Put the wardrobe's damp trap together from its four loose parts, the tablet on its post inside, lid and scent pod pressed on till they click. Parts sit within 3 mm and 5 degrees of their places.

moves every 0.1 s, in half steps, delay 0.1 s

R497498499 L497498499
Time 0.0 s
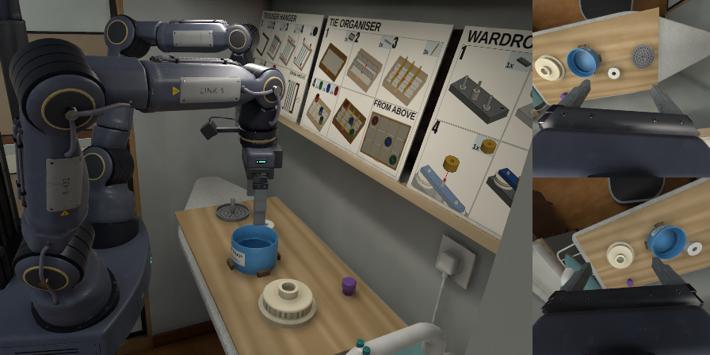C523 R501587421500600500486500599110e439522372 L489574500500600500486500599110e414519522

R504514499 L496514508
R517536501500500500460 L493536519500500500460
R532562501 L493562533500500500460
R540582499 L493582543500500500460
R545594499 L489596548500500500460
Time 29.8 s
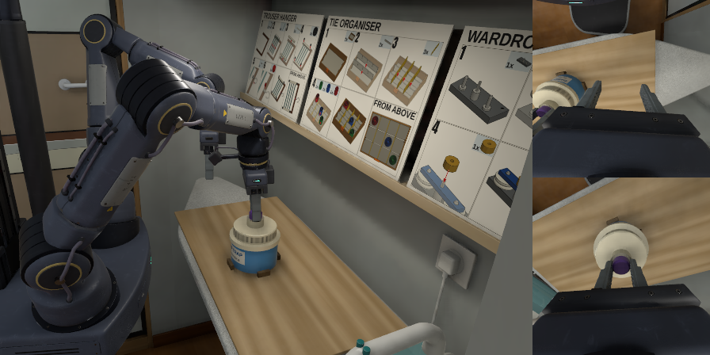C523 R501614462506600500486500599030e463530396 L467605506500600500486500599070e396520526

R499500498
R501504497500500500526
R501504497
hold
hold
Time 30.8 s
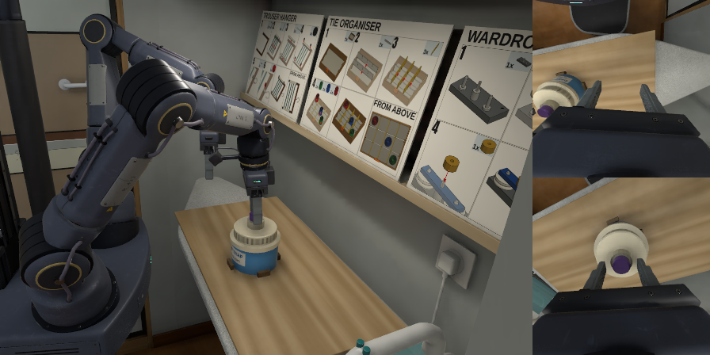C523 R501612462506600500486500599056e462530395 L467605506500600500486500599070e396520526

R484424458
R478418428
R473424412
R473434412
R477452426
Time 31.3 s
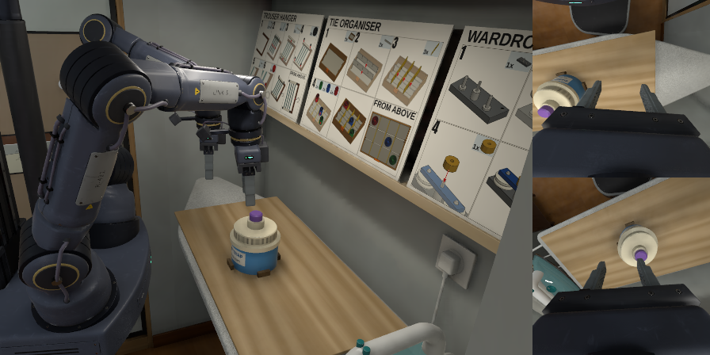C523 R495592444507600501486500599056e446522381 L467605506500600500486500599070e396520526

R482470445
R490486471
hold
hold
hold
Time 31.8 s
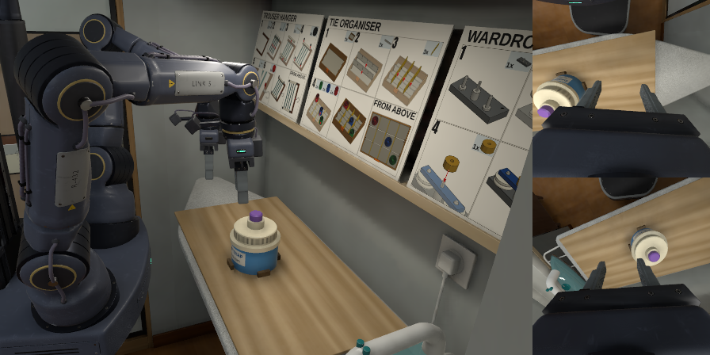C523 R493588437506600501486500599056e439521377 L467605506500600500486500599070e397520526

hold
hold
hold
hold
hold
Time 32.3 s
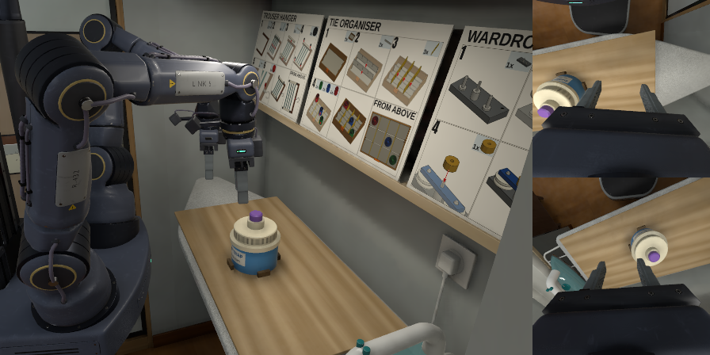C523 R493588437506600500486500599056e439521377 L467605506500600500486500599070e397520526

hold
hold
hold
hold
hold
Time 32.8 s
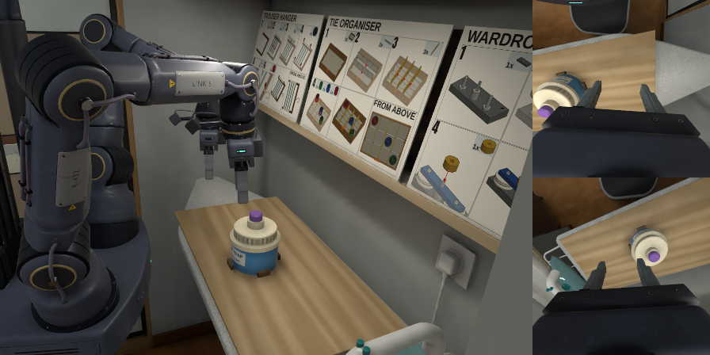C523 R493588437506600500486500599056e439521377 L467605506500600500486500599070e397520526

done
